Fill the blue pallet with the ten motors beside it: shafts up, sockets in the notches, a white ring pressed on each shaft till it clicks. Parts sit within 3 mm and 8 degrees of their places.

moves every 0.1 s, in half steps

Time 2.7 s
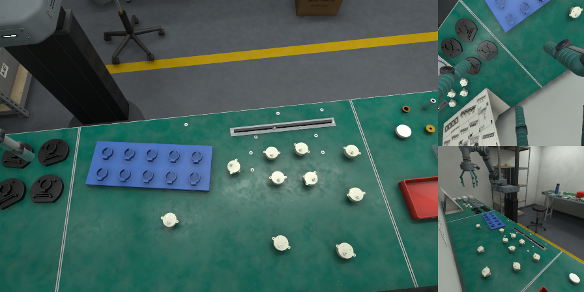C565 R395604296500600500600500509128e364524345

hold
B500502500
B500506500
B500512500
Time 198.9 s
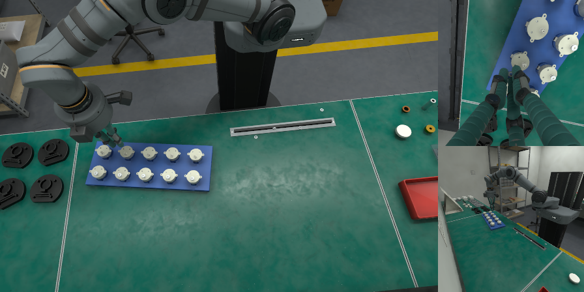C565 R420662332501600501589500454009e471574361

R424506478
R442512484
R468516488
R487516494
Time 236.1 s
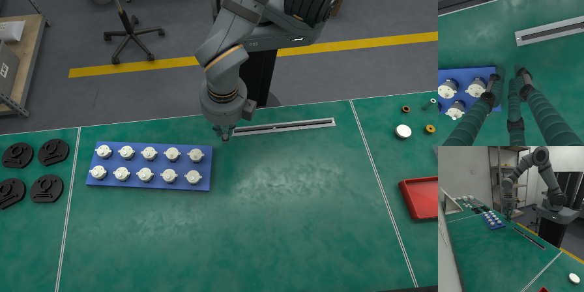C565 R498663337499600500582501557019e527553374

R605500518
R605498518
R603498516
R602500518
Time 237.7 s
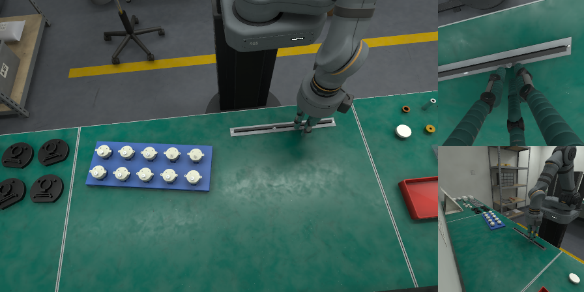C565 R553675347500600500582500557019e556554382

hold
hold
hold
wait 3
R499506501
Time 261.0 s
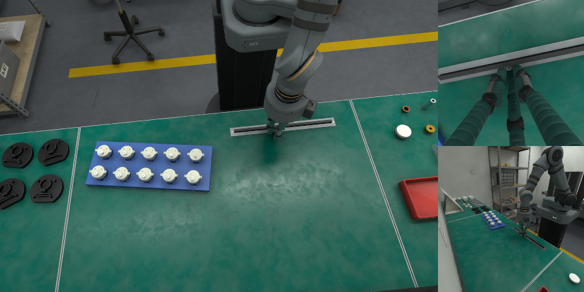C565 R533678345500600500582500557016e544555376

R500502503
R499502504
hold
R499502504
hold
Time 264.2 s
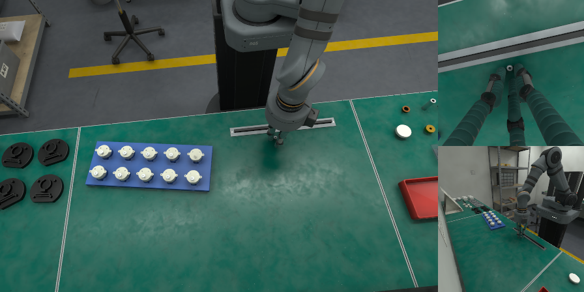C565 R533679340500600500582500557019e544557373

R499496510
R499498513
R499500510
R500500506
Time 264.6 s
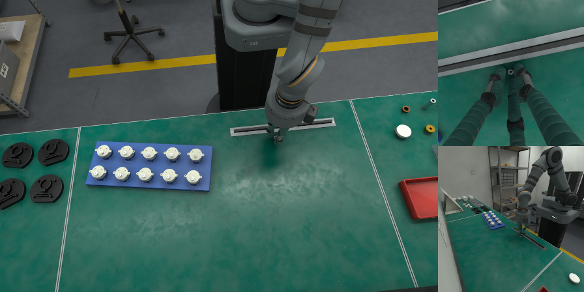C565 R533679342500600500582500557019e544557374

hold
hold
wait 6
R500502500500500500497
R500504500
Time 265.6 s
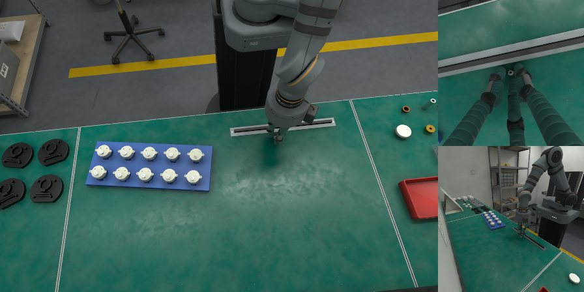C565 R533679342500600500582500557019e544557374

R500506500
R499506501
hold
hold
R500504500500500500492
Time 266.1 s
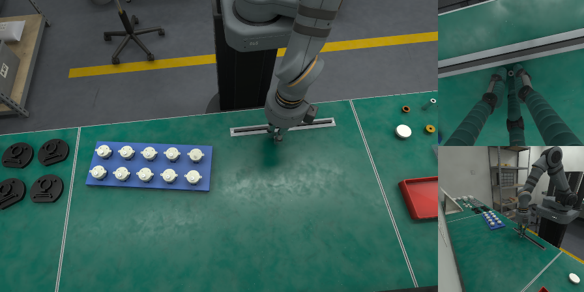C565 R533679342500600500582500557015e544557374

hold
hold
R501504501
hold
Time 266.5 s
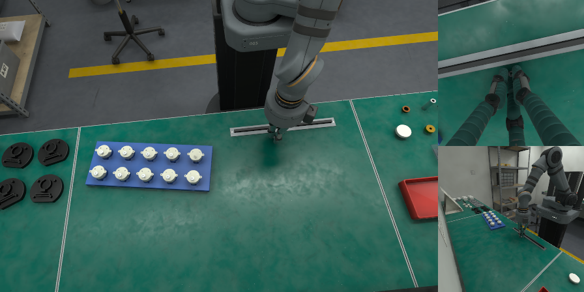C565 R533679342500600500582500557010e544557374

hold
R500504500500500500497
hold
hold
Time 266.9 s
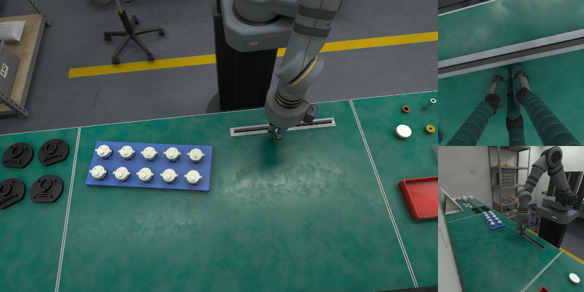C565 R533679342500600500582500557009e544557374

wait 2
R500496500
R501484499
R501466499
R497452500
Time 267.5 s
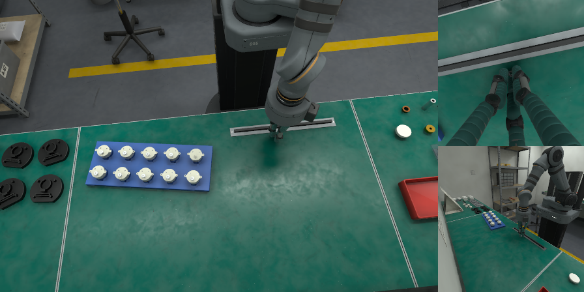C565 R533676342500600499582500557009e545555376

R484438497
R465434491
R439452481
R418476473
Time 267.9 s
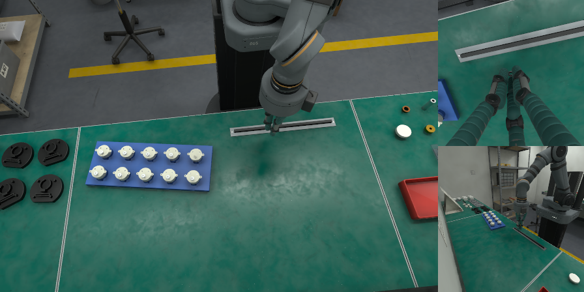C565 R526663340500600499582501557009e544550381

R406492470
R405496469
R406500470
R408502472
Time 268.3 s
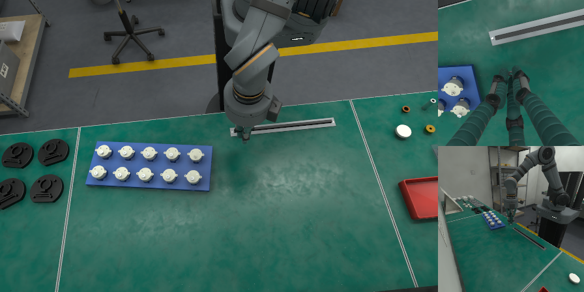C565 R509662335500600500582500557009e532553373

R409502473
R409500473
R412500473
R416500474e444526472
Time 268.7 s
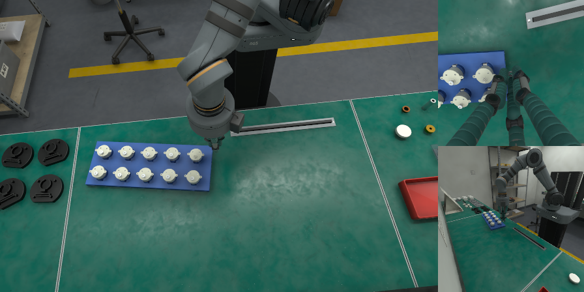C565 R487662328500600500582500557009e518556366

R429506477
R448512483
R470516489
R488516495
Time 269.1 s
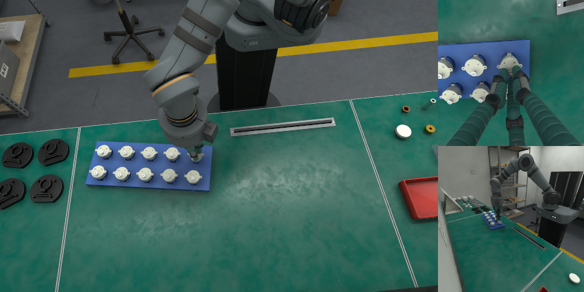C565 R475664324500600500582500557009e510561361

hold
hold
R499500501
hold
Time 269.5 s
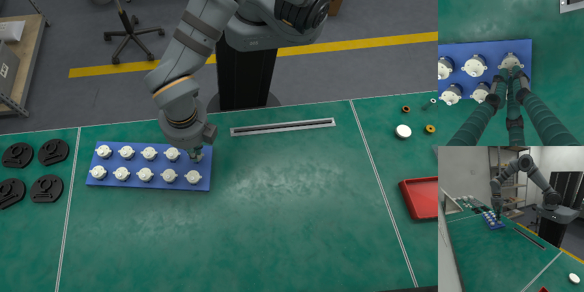C565 R475665324500600500582500557009e510562361

hold
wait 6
R501502499
hold
R501502499
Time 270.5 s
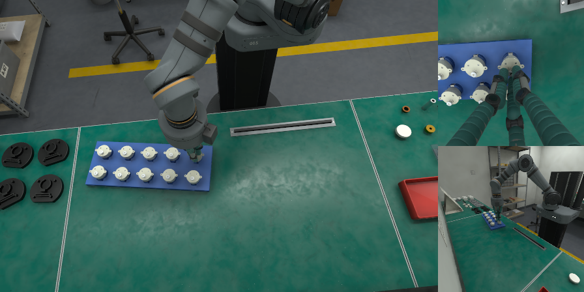C565 R475666324500600500582500557009e510562361

R501504499
hold
R500504500
R500504500
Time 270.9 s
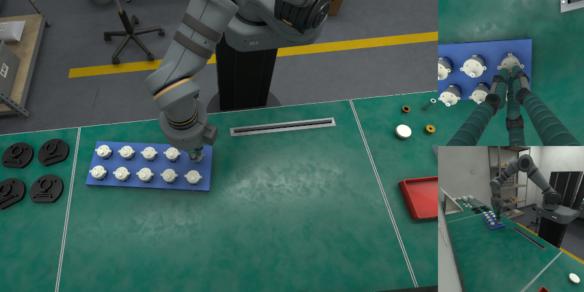C565 R475666324500600500582500557009e510562361

hold
hold
hold
hold
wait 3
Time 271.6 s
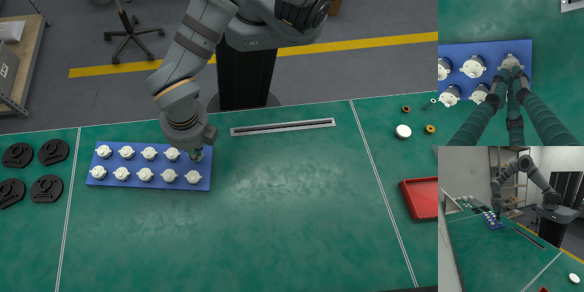C565 R475667324500600500582500557009e510562361

R500502500
R500504500
R500508500
R500510500
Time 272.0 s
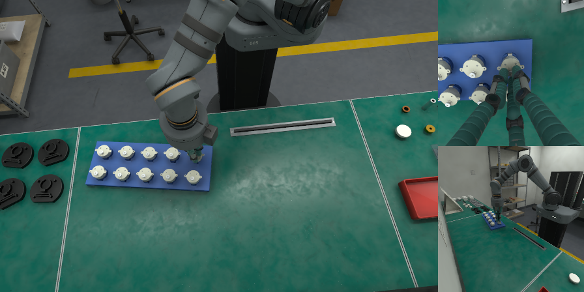C565 R475667324500600499582501557009e509562361

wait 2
R501504501
R501500501
R501496501
R501494499
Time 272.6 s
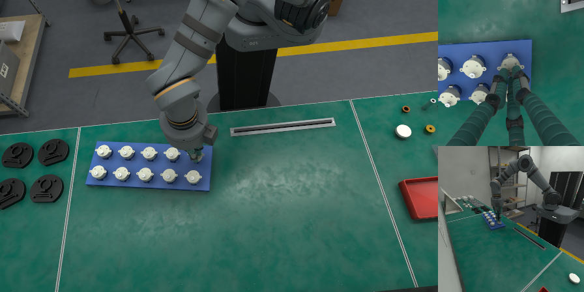C565 R475667324500600500582500557009e510562361

hold
hold
hold
hold
hold
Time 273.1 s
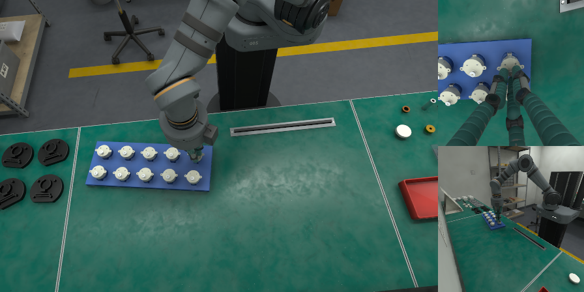C565 R475666324500600500582500557009e510562361

hold
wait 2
R500504503
R500506503
hold
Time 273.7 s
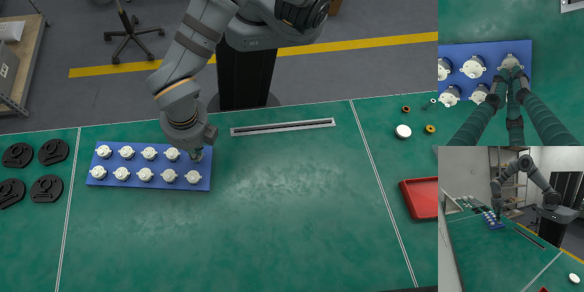C565 R475667324500600499582501557009e510562361

R500502500
hold
hold
hold
R500500500501500499511
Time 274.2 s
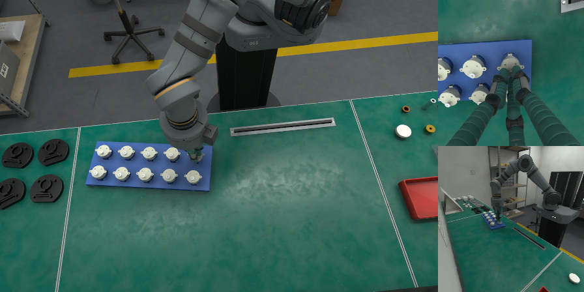C565 R475667324500600499582501557009e510562361

hold
R500502500
hold
hold
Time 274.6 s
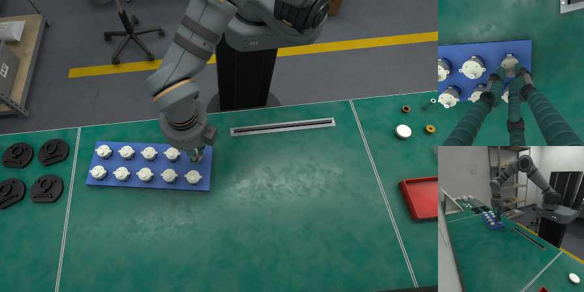C565 R475667324500600500582500557020e509562360

hold
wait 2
R500490500
R500480500
R500464500
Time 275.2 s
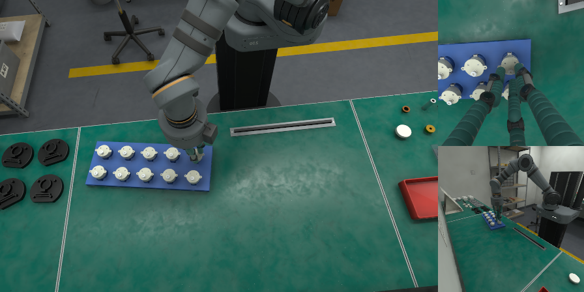C565 R475665324500600500582500557020e510561361

R501448499500500500540
R500426500500500500540
R496410504500500500540
R493404505500500500540
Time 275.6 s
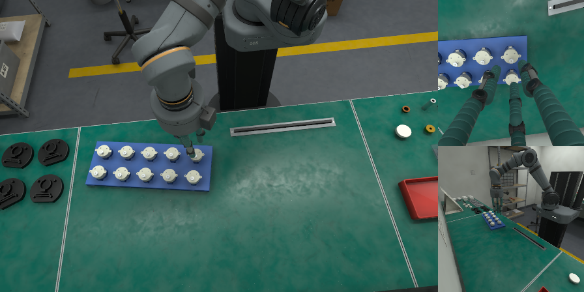C565 R475647324500600499582501557040e513555365

R493406505501500499540
R495418503501500499540
R496434502501500499537
R496456502
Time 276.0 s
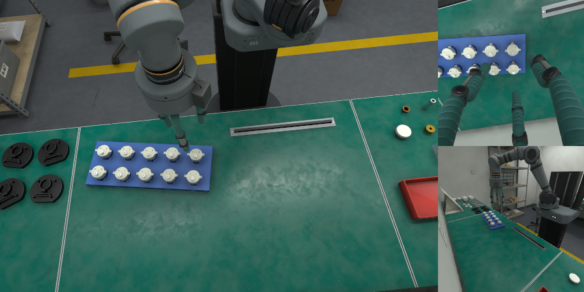C565 R474632325500600499582501557072e514551368

R497476500
R497492500
R500498500
hold
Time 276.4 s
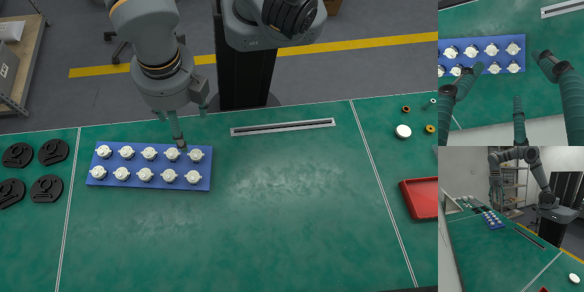C565 R473629325500600500582500557090e513550368

hold
hold
hold
hold
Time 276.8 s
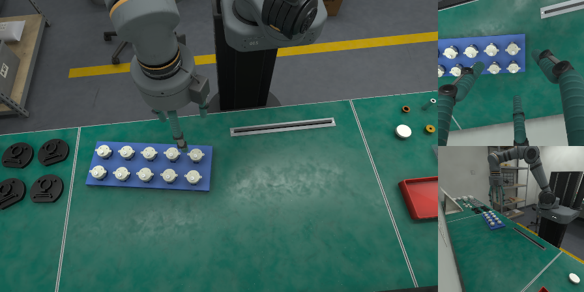C565 R473629325500600500582500557090e513550368

hold
hold
hold
hold
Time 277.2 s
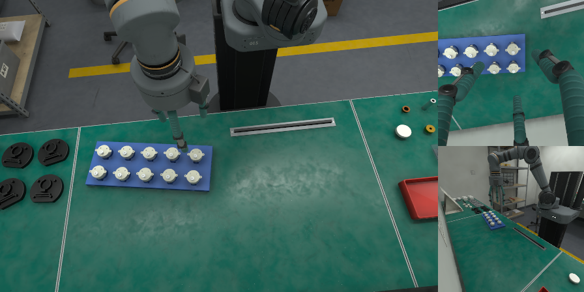C565 R473629325500600500582500557090e513550368

done
